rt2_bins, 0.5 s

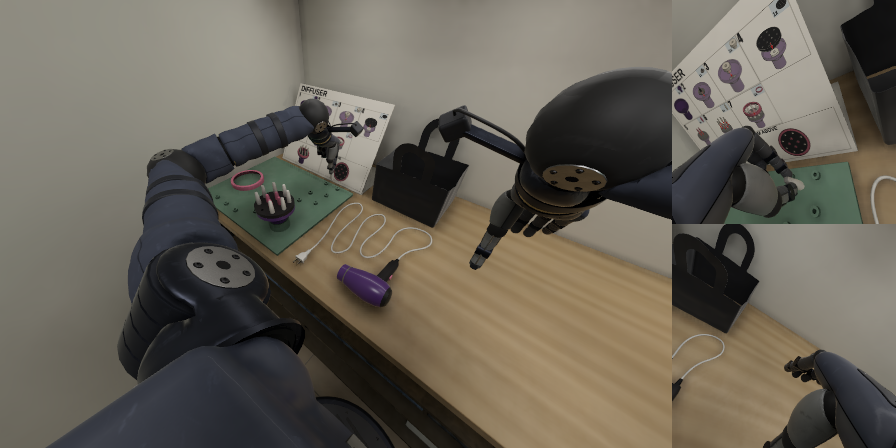R 435 76 235, 0 0 -100, 100 0 0, 96, tips 15 -12 123, 21 106 124, 4 106 125, -13 107 122, -28 104 102. L 519 563 109, 0 1 -100, -82 -57 -1, 0, tips 15 -36 124, 16 -56 126, 7 -45 63, -10 -41 57, -22 -41 51. Base. Head 49 44. Camera 104 62 492, 47 54 -70, 76 -65 0

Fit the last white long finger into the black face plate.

0 128 128 128 128 128 128 0 128 128 128 128 128 128 128 128 128 128 128 128 128 128 128 92 125 166 127 129 126 255 128 128 128 128 128 128 128 128 128 127 126 127 128 128 128 128 128 128 128 128
